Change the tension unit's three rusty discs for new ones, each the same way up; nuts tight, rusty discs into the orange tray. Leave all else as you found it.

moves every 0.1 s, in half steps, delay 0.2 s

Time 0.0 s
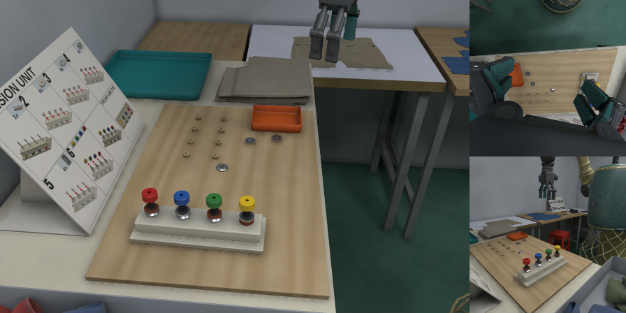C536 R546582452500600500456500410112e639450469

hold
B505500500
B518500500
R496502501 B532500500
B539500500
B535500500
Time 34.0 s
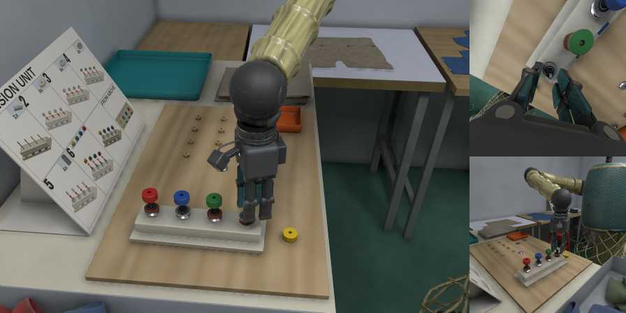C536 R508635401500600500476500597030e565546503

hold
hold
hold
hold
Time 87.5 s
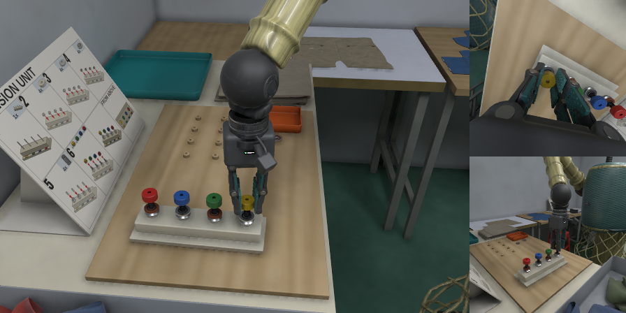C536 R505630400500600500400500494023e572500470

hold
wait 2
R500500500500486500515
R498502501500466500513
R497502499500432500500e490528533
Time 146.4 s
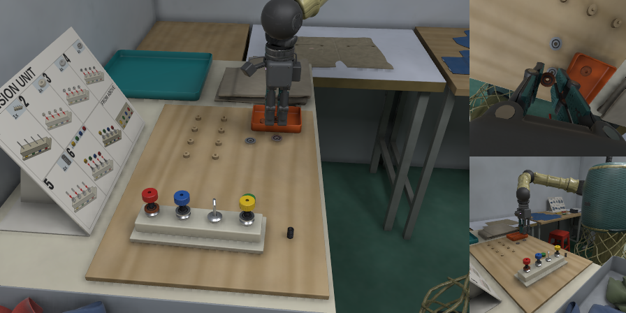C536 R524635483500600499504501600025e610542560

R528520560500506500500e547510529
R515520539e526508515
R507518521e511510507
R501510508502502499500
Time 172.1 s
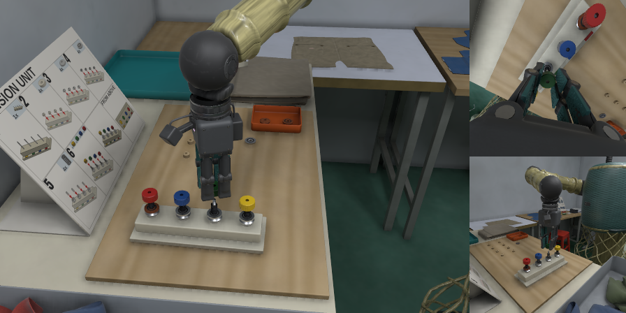C536 R490624402500600500476500597025e562545496

hold
hold
hold
R500500500
R497502499
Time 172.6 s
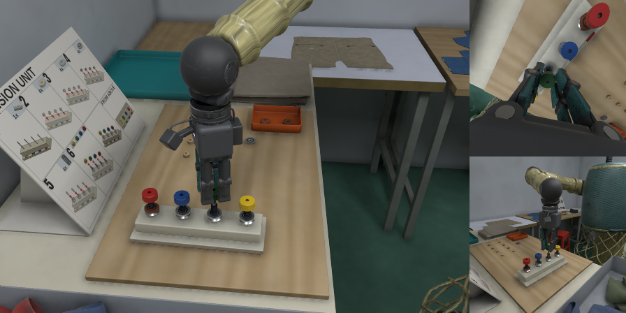C536 R490626402500600500476500597025e562546496

R497504499
R500506500
R503508501
R501510502
R500510500
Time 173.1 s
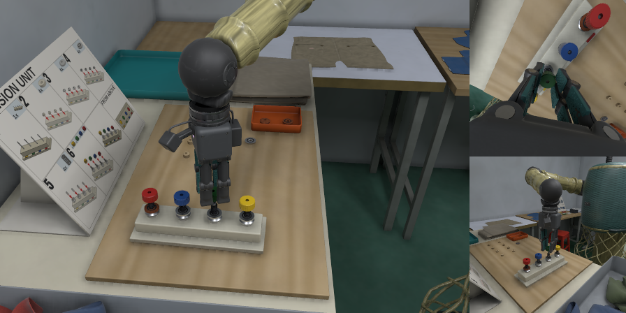C536 R489627402500600500476500597025e562546495

R499508498
R500498500
hold
hold
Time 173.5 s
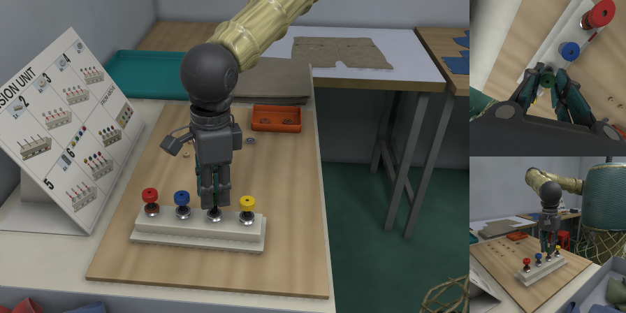C536 R489629402500600500476500597025e562547495

hold
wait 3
R501500497
R501502497
R500506500
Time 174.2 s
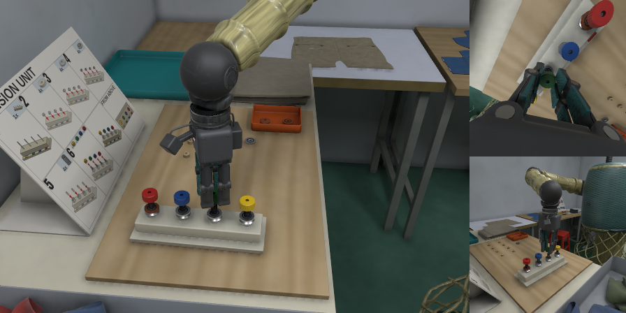C536 R489628402500600500476500597025e562547495

R500510500
R500510500
R498508501
R500500500
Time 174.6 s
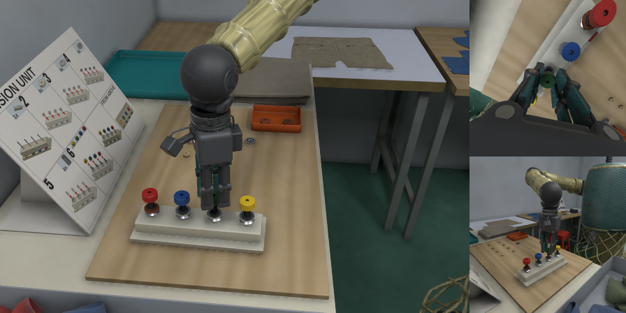C536 R489629402500600500476500597025e562547495

hold
hold
hold
hold
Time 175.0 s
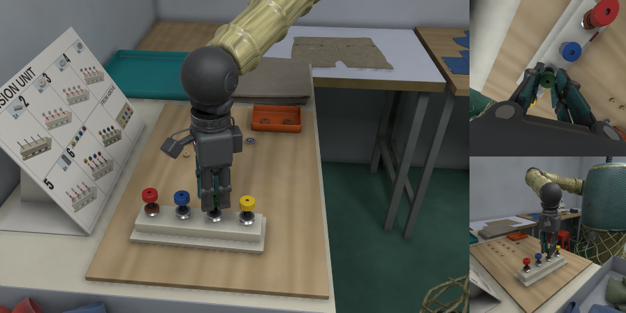C536 R490630402500600500476500597025e562547495

hold
R500500500500542500500e501472491
R500502500500584500500
R500502500500602500500e501472489
R500502500500604500500e499484492
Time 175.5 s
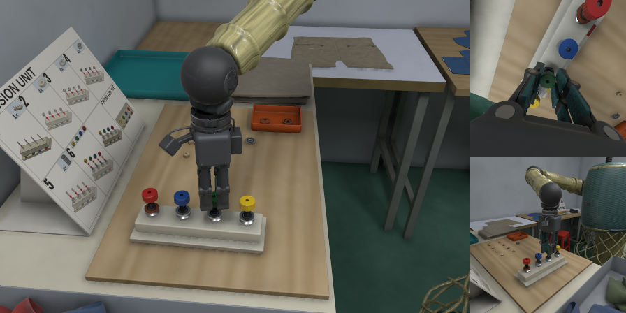C536 R490630402500600500497500600025e562545495

R500502500500606500500
R499502498500608500500e500478487
R499502498502606499500
R499502498500606500500e499480485
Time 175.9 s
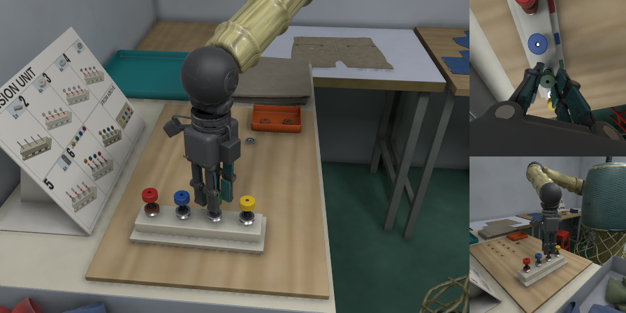C536 R490630402500600500568500573025e562539492

R499502498500606500500
R497502499500606500500e501476483
R497502499500606500500
R497500499500608500500e502472480
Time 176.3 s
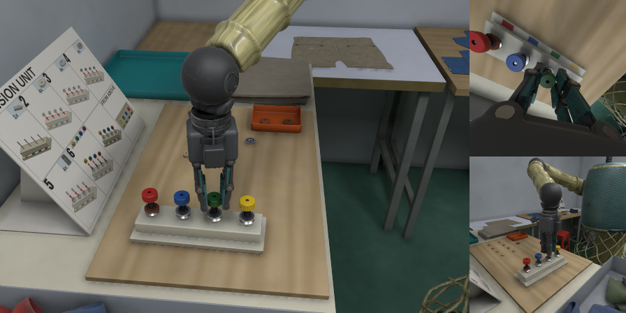C536 R490630402500600500600500503025e563534490

R497500499500606500500
R497500499500606500500e503470476
R497500499500606500500
R497502499500608500500e504470473
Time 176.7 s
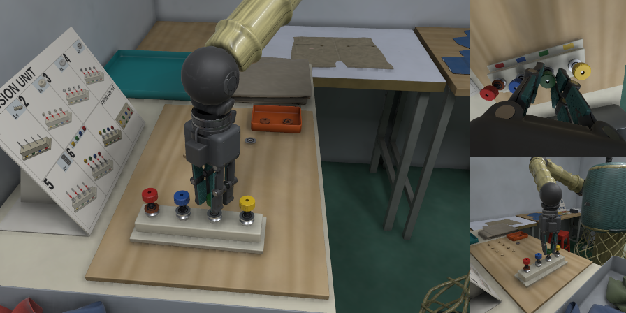C536 R490630402500600500572500430025e564527486

R497502499500608500500
R497502499500610500500e506464467
R497502499500610500500
R497502499500610500500e506464462
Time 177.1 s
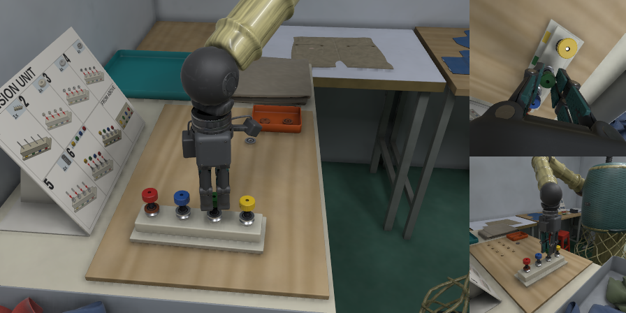C536 R490630402500600500499500400025e565520480

R497502499500612500500
R498502501500612500500e510462455
R498502501502612499500e512466452
R498504501502612499500
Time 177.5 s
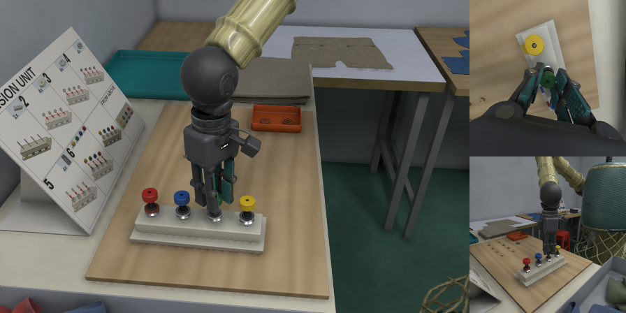C536 R490630402500600499426500433025e566512472

R498504501502600499500e510470448
R498504501503562501500
hold
hold
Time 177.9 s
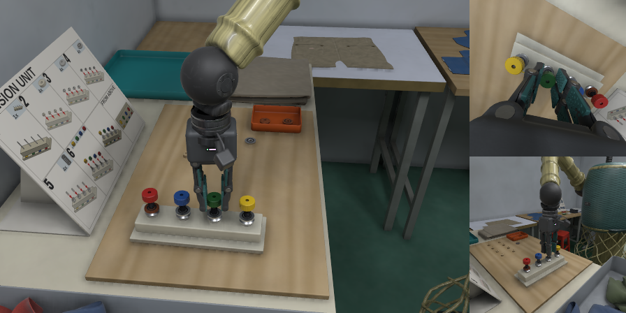C536 R490630402500600499400500503025e569505462

R500500500500500500500
hold
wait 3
R500502500500484500514e493516523
R498502501500464500511e487530544
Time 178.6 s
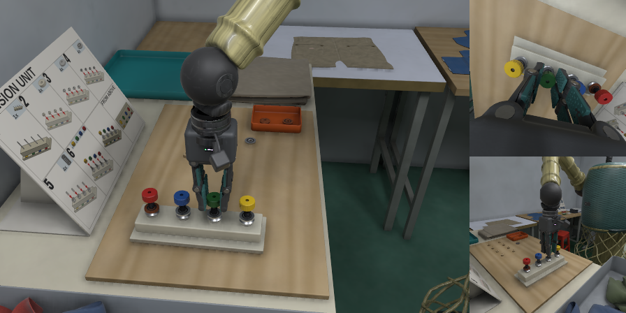C536 R490630402500600500400500507025e569503460

R498502501500434500500e487536551
R500502500500404500500
R501500497500390500500e488540548
R500498500500388500500
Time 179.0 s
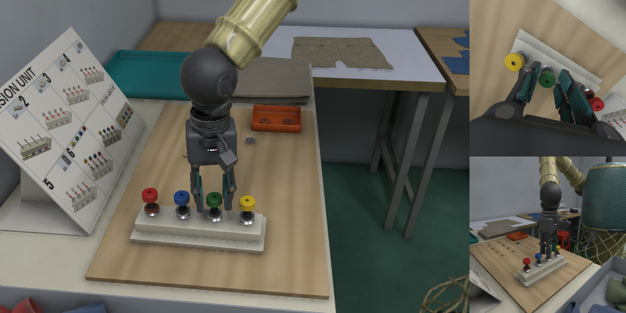C536 R489630402500600500402500480036e567508468

R501500502500388500500e491540543
R500500500500390500500
R500500500500390500500e492540534
R500500500500392500500
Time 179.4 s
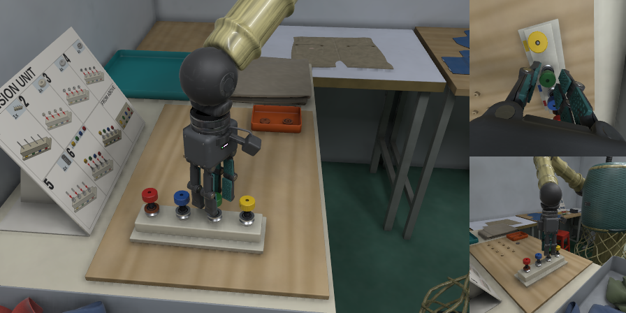C536 R490630402500600500448500414036e565516477

R502502499500394500500e495536529
R502500499500396500500
R502500499500398500500
R499498498500404500500
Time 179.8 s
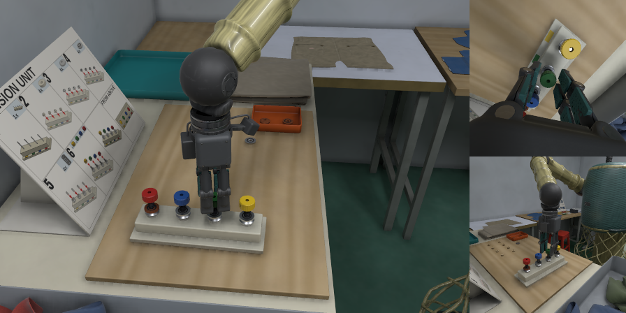C536 R489630402500600500527500404036e564524484

R499500498500404500500
R500500500500400500500e497528516
R500500500500396500500
R500502500500394500500e497530516
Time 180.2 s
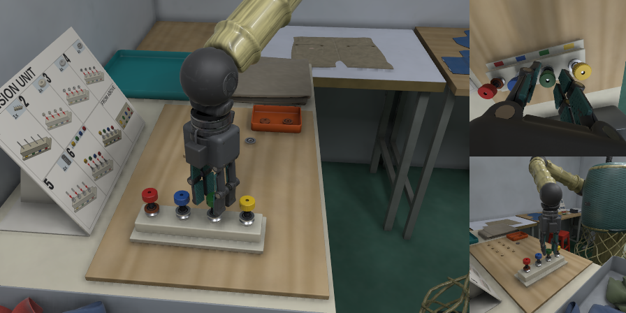C536 R490630402500600500585500447036e563529487

R500500500500394500500e497530516
R502500499500394500500e497532516
R500500500500394500500
R500500500500394500500e499522511
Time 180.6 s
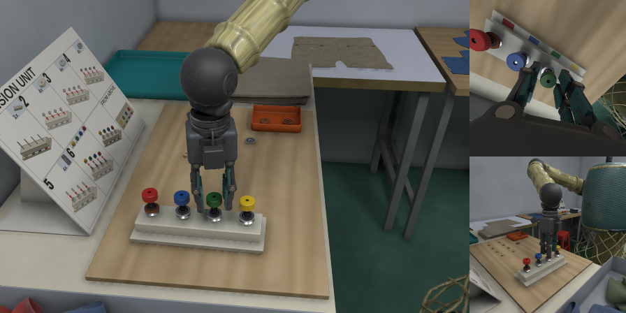C536 R490630402500600500597500523036e562535490

R500500500500394500500e500524513
R500500500500394500500
R500502500500394500500e499524509
R501500497500396500500
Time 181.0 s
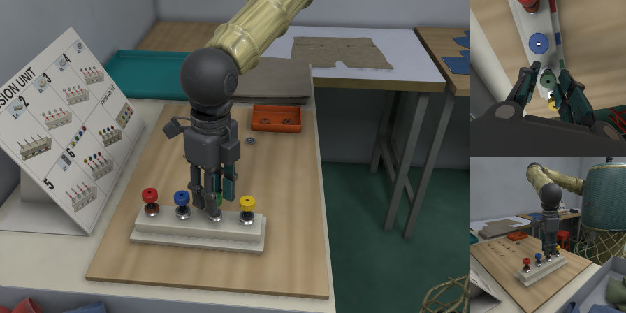C536 R490630402500600500551500586036e562541493

R502500499500398500482e501520510
R500500500500440500500
R500502500500494500500
R499500498500548500500e502462487
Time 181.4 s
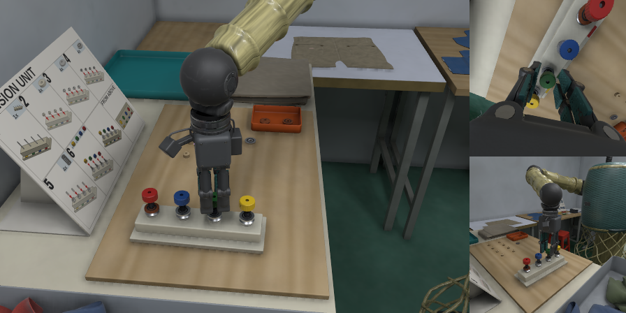C536 R490630402500600500476500597035e562545494

R499498498500586500500
R499500498500602500500
R499500498500606500500
R499500498501608502500e504468486
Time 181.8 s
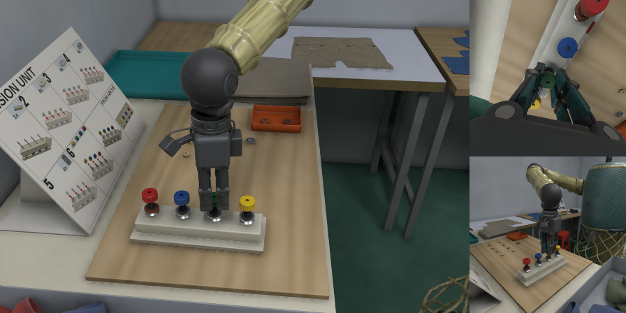C536 R490630402500600500501500600023e562540492

R500500500501608502500
R500500500500606500500e503470484
R499500498500606500500e503472482
R499500498500604500500e503474482
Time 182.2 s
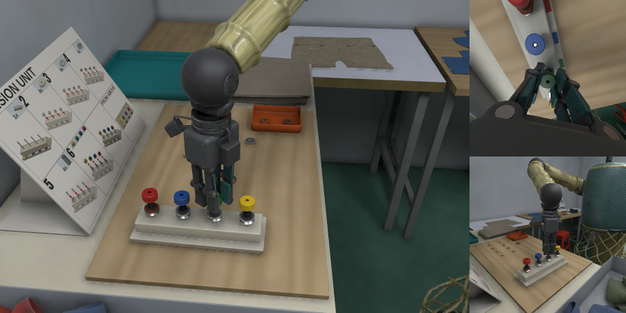C536 R490631402500600500573500569023e563533489

R499500498500600500500e502482487
R497500499500596500500e501488489
R498500501500598500500
R498500501500604500500e503472478
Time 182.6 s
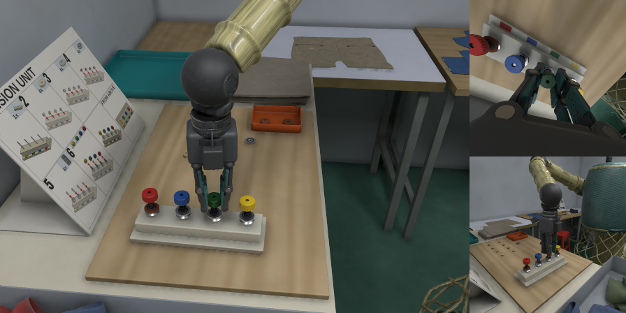C536 R490631402500600500600500499023e563527486

R499500498500608500500
R499500498500610500500e505466471
R499500498500610500500
R498500501500612500500e507462464
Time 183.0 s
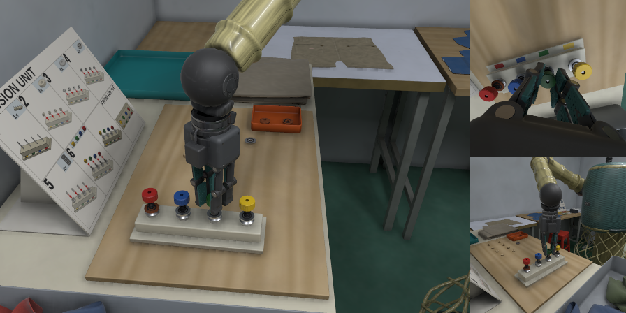C536 R490631402500600500571500429023e564522482

R498500501500612500500e506466462
R498500501500612500500
R497500499500612500500e510464453
R499500498502612499500
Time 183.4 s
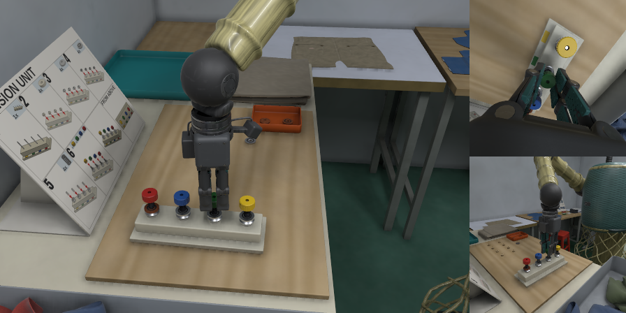C536 R490631402500600500496500400023e566514474

R500500500502610499500e512464446
R500500500502612499500
R500500500502604499500e512472446
R500500500502594499500e510480455
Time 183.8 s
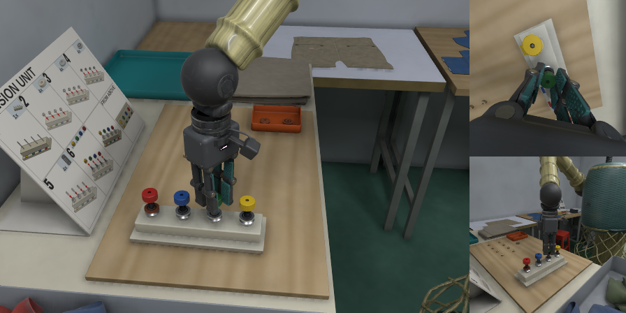C536 R490631402500600499423500436023e568506464

R500500500500576500500e506486468
R500500500500542500500
hold
hold
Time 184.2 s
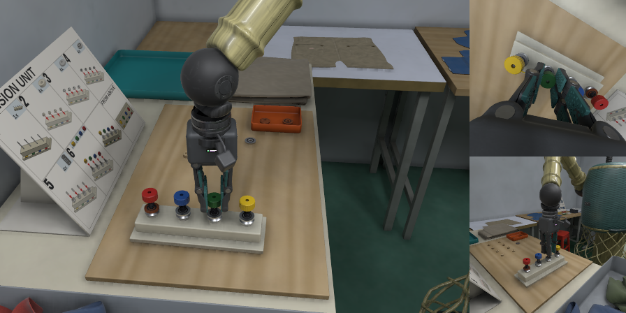C536 R490631402500600499400500501023e571501455

R499500498500486500514e493514523
R499500498500466500513e486528553
R500500500500432500500e478548581
R499500503500404500500e480552580
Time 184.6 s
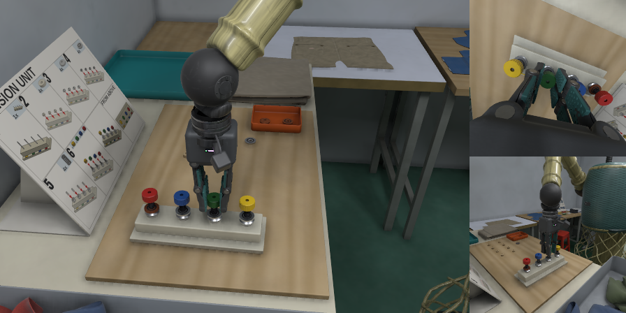C536 R490631402500600500400500503028e570501456

R499500503500392500500
R499500498500388500500e488542548
R501500497500388500500
R501500502500388500500e490542541
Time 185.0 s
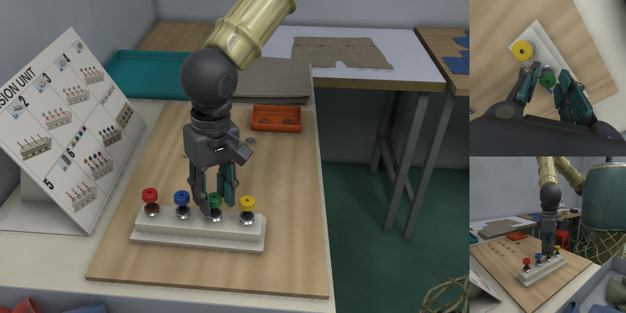C536 R489631402500600500418500443036e567511471

R500500500500388500500
R500500500500390500500e492540534
R501500497500392500500
R500500500500394500500e494536527
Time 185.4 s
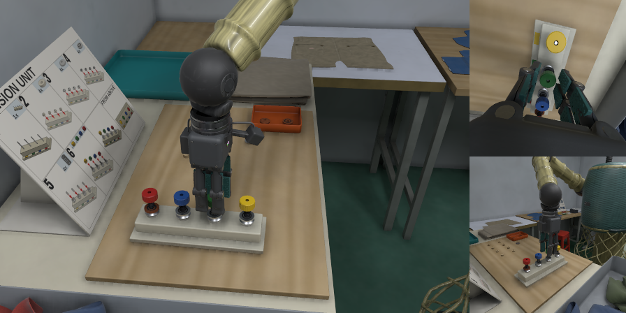C536 R489631402500600500488500401036e565519479

R500500500500400500500
R502502499500404500500
R502500499500404500500
R500500500500398500500
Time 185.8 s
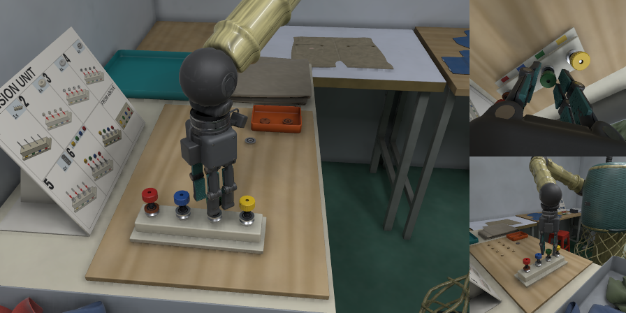C536 R489630402500600500562500422036e563527485

R500500500500394500500e497528518
R500500500500394500500
R500500500500394500500e496530514
R500500500500394500500
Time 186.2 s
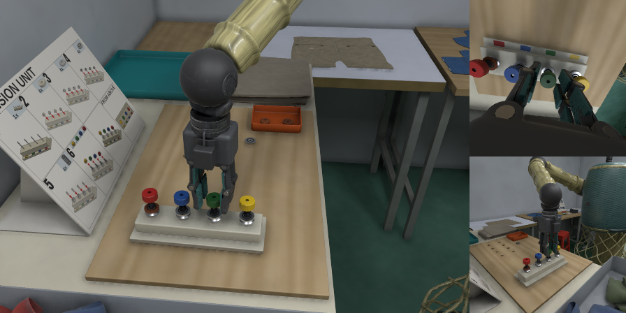C536 R490631402500600500599500486036e563531488

R502502499500394500500e499528515
R500500500500394500500
R500500500500394500500e500524513
R499500498500398500500e500526513
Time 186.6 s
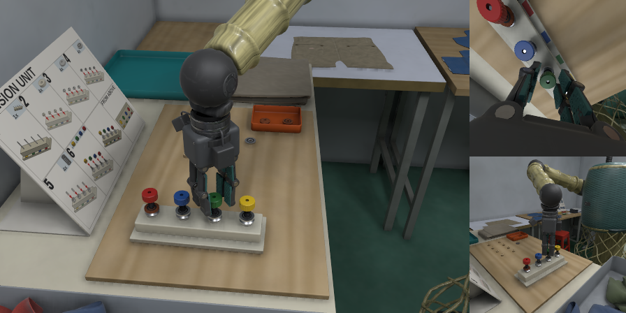C536 R490631402500600500580500561036e562537491

R499500498500398500500
R500502500500398500500e498522507
R502500499500400500482
R502500499500438500500
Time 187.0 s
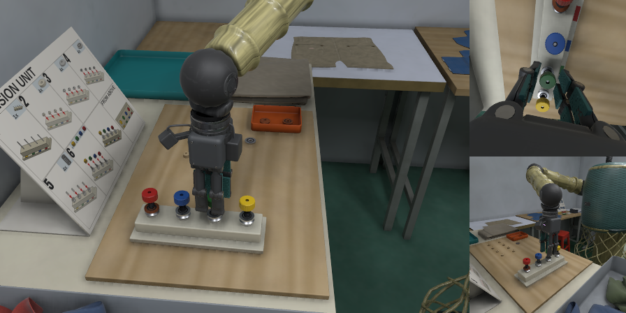C536 R489631402500600500514500599036e562542493

R500500500500494500500
R499500498500548500500e502468487
R499500498500584500500
R499500498500604500500
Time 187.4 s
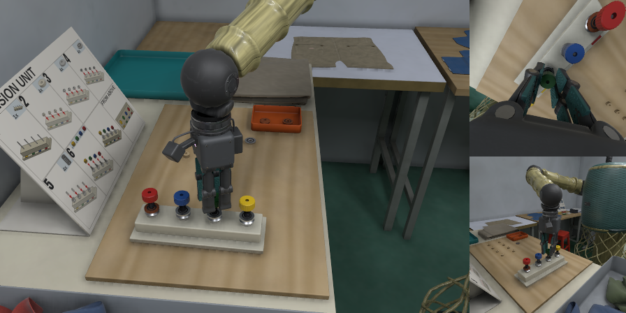C536 R490631402500600500472500596024e562544494

R499500498500608500500e504466486
R500500500500608500500
R500500500500606500500e502474487
R500500500500606500500
